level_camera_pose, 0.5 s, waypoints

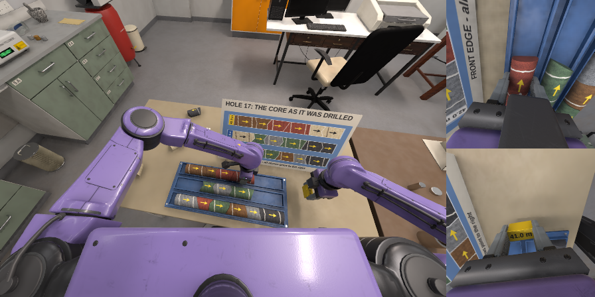R 354 611 164, 0 100 0, -7 0 -100, 46. L 96 661 245, 0 100 0, -17 0 -99, 46. Base. Head 0 59. Camera 698, 0 86 52, 100 0 0
R588653291500600500493500400046 L524665311500600500483500401046 B500500500 E500500

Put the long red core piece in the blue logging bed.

R589652291500600500493500400034 L524666311500600500483500401034
